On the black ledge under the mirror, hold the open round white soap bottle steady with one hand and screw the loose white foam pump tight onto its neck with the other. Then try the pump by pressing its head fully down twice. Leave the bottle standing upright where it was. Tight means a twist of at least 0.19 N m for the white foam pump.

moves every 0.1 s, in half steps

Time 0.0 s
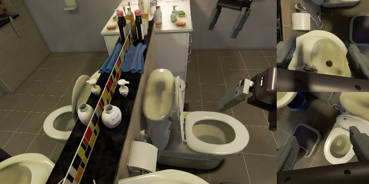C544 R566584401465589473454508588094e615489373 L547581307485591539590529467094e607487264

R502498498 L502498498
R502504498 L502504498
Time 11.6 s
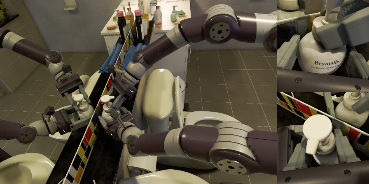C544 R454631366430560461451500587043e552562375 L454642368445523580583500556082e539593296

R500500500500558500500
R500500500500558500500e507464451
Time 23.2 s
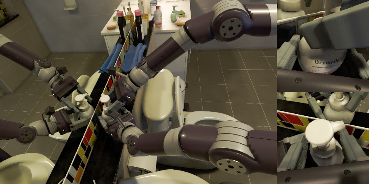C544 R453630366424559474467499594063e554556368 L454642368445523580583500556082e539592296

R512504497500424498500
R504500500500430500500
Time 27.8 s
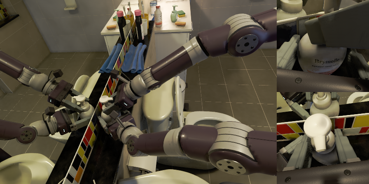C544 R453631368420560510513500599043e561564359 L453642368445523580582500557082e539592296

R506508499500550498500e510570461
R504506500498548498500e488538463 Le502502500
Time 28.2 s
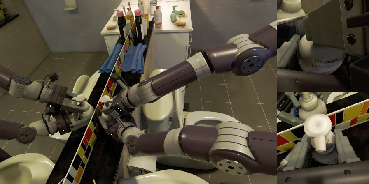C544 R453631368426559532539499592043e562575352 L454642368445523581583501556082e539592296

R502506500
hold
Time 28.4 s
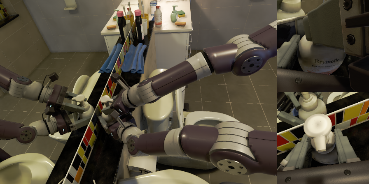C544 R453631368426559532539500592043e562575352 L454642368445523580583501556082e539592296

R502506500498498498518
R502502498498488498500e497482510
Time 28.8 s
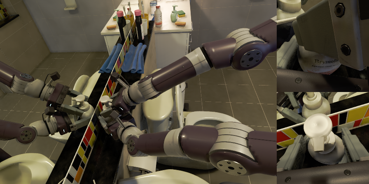C544 R453631367423560522526499596067e562571354 L454642368446523581583500556082e539592296

R501498494500446500500
R499492494500438502500
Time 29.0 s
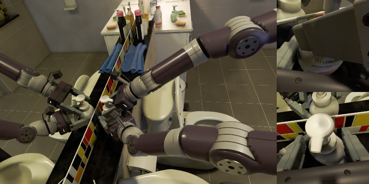C544 R453631367420560505506499600067e561565358 L454642368445523580583500556082e539592296

R501490492500428502500
R509494489498418500500e464482572
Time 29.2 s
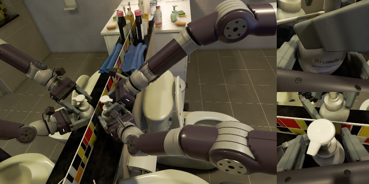C544 R452630366421559484479499598067e555556364 L454642368445523580583500556082e539592296

R515500488498412498500
R513502492500410498500
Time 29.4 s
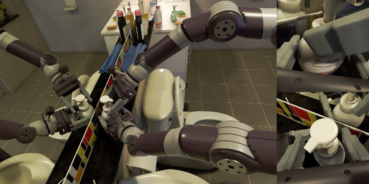C544 R453629365430559459449499586067e553559372 L454642368445524580583501556082e539592296

R514504500500430496500
R515506504502464496490
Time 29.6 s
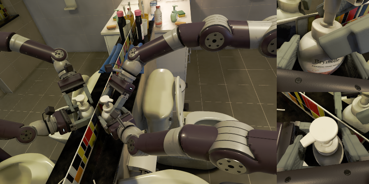C544 R454630365442561445431500573067e551570377 L454642368445524580583501556082e539592296

R506502501500488500500
R500500500498496502471
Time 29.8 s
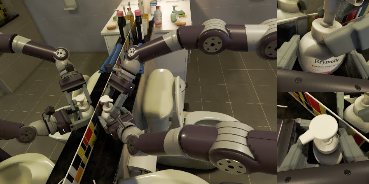C544 R454630366443560444430500571044e550573378 L454642368445523580583501556082e539592296

R498500502500502502500
R502502500500504500500
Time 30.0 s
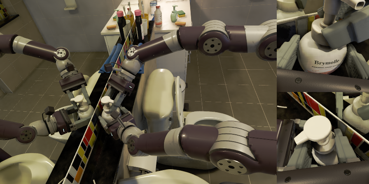C544 R454630366443560444430500572042e550575379 L454642368445523580583501556082e539592296

R500502498500516500500
R498504500500532500494
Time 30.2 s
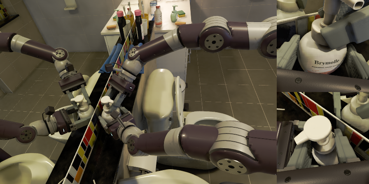C544 R454630366439560448436501577042e551571378 L454642368445524580583501556082e539592296

R496504500500552500500
R496504500502566500500
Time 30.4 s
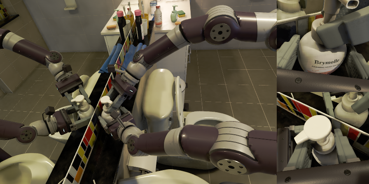C544 R454630366429559462453501588042e552563375 L453642368445523580583500557082e539592296

R498504502502568500500
R500506502502562498500
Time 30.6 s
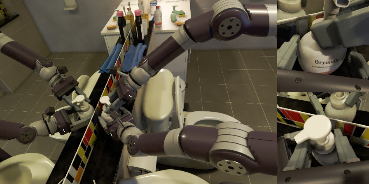C544 R453630367421559480476500597042e554557369 L453642368445523580583500556082e539593296

R502506504502550498500
R502506502502538496500
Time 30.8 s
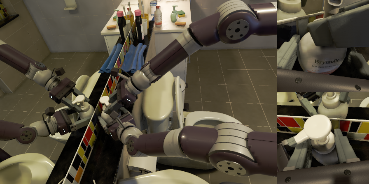C544 R453630367419559493492500600042e556556364 L453642368446523581583500556082e539593296

R504506502500530496500
R504508502500526498500
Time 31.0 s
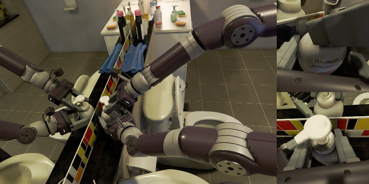C544 R453630367420559501502500600042e558559362 L453642368446523581583500556082e539593296

R504508500500522498500
R504506500500518498500
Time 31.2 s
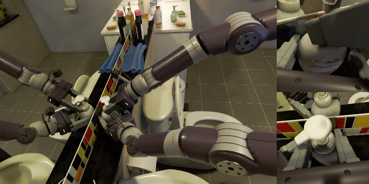C544 R453631367420559506507500600042e561563360 L454642368447523581584501555082e539593296

R502506500500514498500
R502506500498510498500
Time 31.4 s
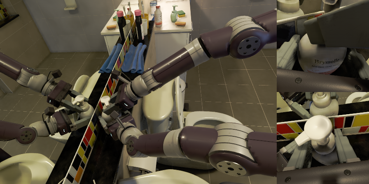C544 R453631367420559509511499599042e562565359 L454642368447523581584501554082e539593295

hold
R502506500498506498500
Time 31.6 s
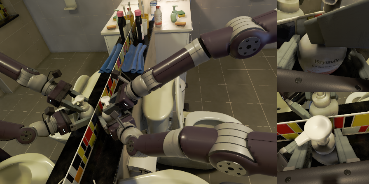C544 R453631367420559509511500599042e562565358 L454642368447523581584501554082e539593295

hold
R502498498500500500500
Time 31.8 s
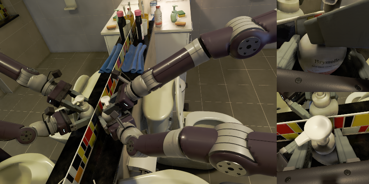C544 R453631367420559509511499599042e562565358 L454642368447523581584501554082e539593295

hold
hold
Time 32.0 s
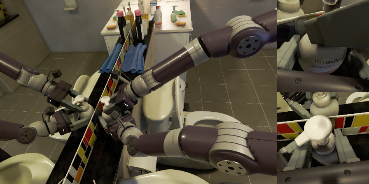C544 R453631367420559508510499600042e562565359 L454642368446523581583501555082e539592296

hold
hold
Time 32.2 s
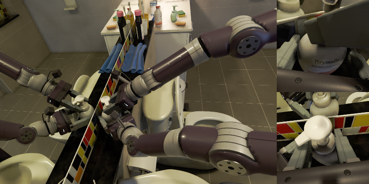C544 R453631367420559508510499600042e562565359 L454642368446523581583501555082e539592296

R502498498500500500500
hold
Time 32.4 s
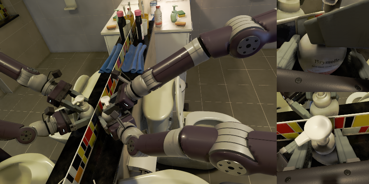C544 R453631367420559508509499600042e562565359 L454642368446523581583501556082e539592296

hold
hold
R502498500500502500515
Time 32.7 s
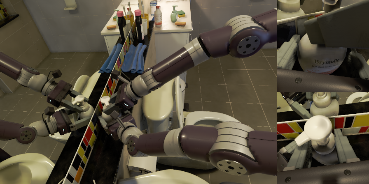C544 R453631367420559508509499600042e562565359 L454642368446523581583501556082e539592296

R502498500500502500514
hold
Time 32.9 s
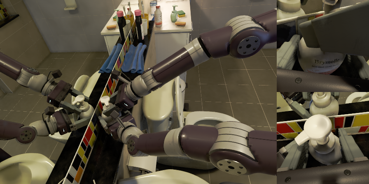C544 R453631367420560509510499600056e562565359 L454642368445524580583501556082e539592296

hold
R506496499498502500500
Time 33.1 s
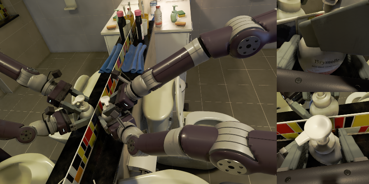C544 R453631367420560509510499599056e562565358 L454642368445524580583501556082e539592296

R522490498498506498500
R538478496498506498500
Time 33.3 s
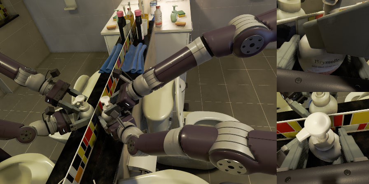C544 R456629367421560510513500599056e563564358 L454642368445524580583500556082e539592296

R553462492
R553448492500502498500
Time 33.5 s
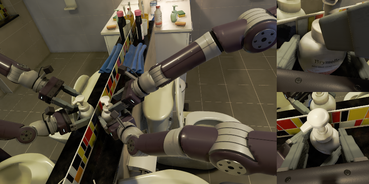C544 R462625366421560510513500599056e569561358 L453642368445523580583501556082e539592296

R525432493499506492500
R494426497498510484492
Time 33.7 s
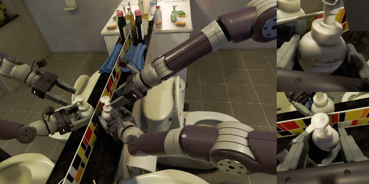C544 R463617366423563512516500599056e571553357 L454642368445523580583501556082e539592296

R468444502498512478500
R456470505496514478460e439488497
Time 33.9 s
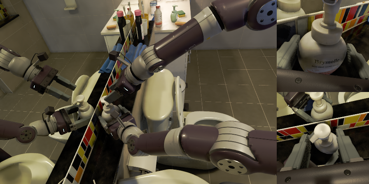C544 R459613367429569515521500598033e565544356 L454642368445524580583501556082e539592296

R450490506496514480460
R456500503494512483482
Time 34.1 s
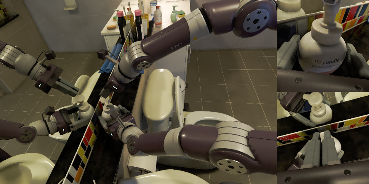C544 R454612367435574517526500597000e559548356 L454642368445524580583500556082e539592296

R476516501494510487500
R494526501497508490500
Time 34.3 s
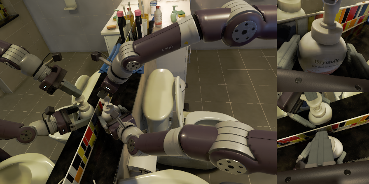C544 R452615368440578518529500596000e555553356 L454642368445524580583500556082e539592296

R504532500
R508532499
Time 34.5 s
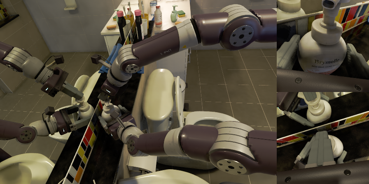C544 R452617368441578518530500595000e554556356 L454642368445523580583501556082e539592296

R508536499
R506536499500500498500
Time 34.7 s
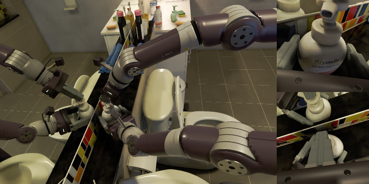C544 R452619368440578519530500595000e554556356 L454642368445523580583502556082e539593296

R506534499
R506530499
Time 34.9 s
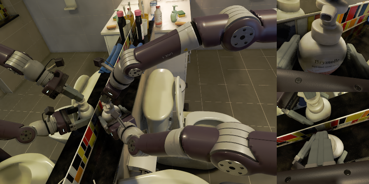C544 R452619367440578519530501595000e554557356 L454642368445523580583502556082e539593296

hold
hold
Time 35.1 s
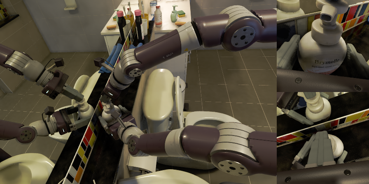C544 R452619367439577519530501595000e554557356 L454642368445523580583502556082e539593296

R502512500
R500494500
